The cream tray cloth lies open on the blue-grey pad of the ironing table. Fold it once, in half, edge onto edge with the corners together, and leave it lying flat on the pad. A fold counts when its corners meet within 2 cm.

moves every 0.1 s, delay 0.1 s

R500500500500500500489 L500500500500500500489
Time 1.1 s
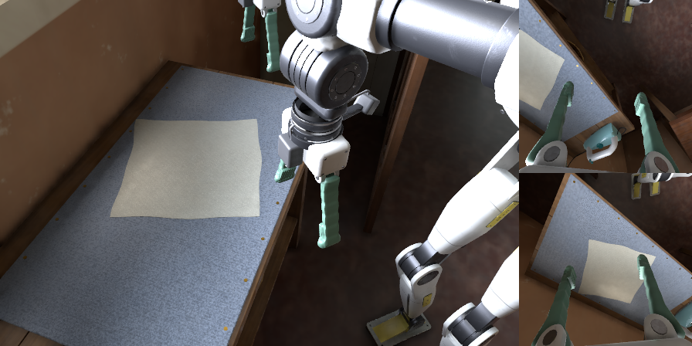C547 R500630461500600500543500410124e533514514 L517630351500600500543500410124e564538300

R499504501500501501500 L498504504501502502500
R498510504500501502478 L495510511502506506478
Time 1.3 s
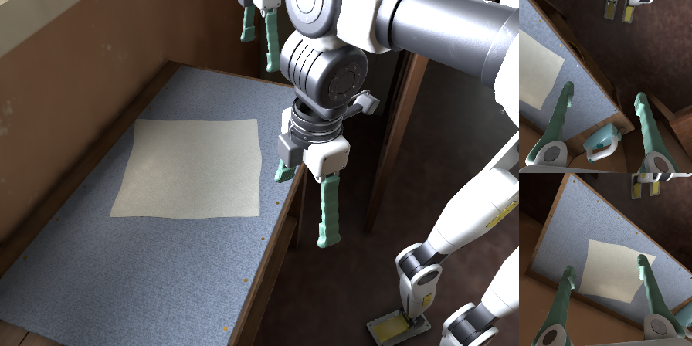C547 R500630461500600500543500410124e533514514 L517630351500600500543500410119e564538300

R498515506499502502500 L492515518503509509500e501505495
R497518506499503503479 L489518522504510512489e500507495
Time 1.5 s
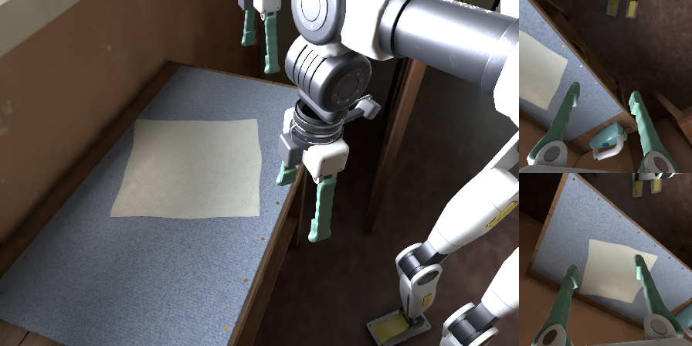C547 R499633462498600500542501409105e533515515 L516633354494600502537504407101e564540299

R496520507499503504500 L488519524504511513500
R496521507499503504485 L489520524504512513485
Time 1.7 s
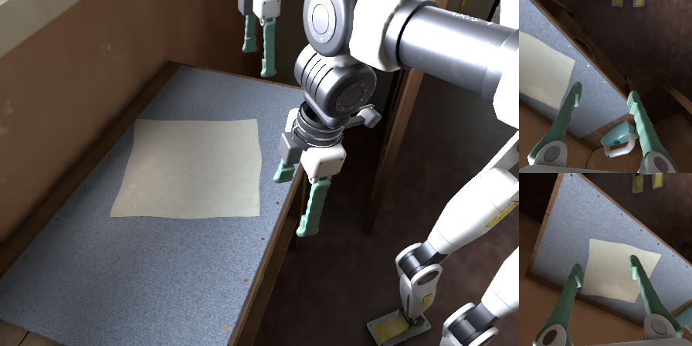C547 R499637464496600499540501408090e533518517 L513637359486599506529510405091e564541299

R495520507499503504500 L489519524503512514500e500522496
R496520507499503504484 L489520524502511514484e501528496
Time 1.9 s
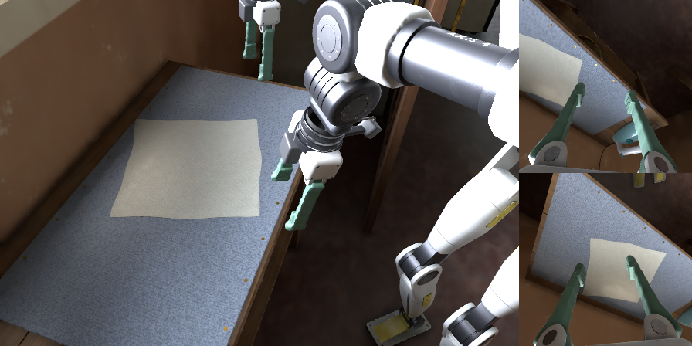C547 R498642465493600498538501407079e534522518 L510641364477597510519514403079e564545298

R496520507499503504500 L488520525502511514500
R496520507499503504484 L488519525502511515485
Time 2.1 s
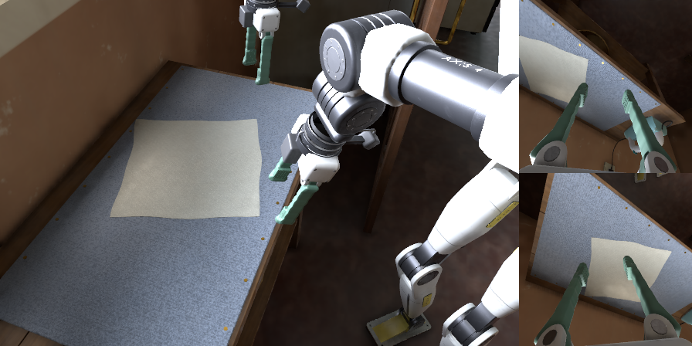C547 R497646467490600498535501407067e534526520 L508646370468594513509517402067e564550297

R496520507499503504500 L489519524501511515500
R496520507499503504486 L489519524500510515485
